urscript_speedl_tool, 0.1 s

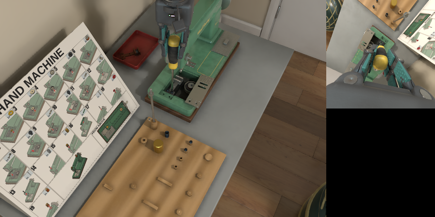R 22 610 616, 0 100 -1, -98 0 20, 28. Base. Camera 840, -1 82 57, 100 1 0

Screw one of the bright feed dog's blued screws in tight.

speedl(in_tool([0.007, 0.000, 0.005, 0.00, 0.00, 2.07]), a=5)
rq_move(255)
set_base([0.000, 0.000, 0.00])
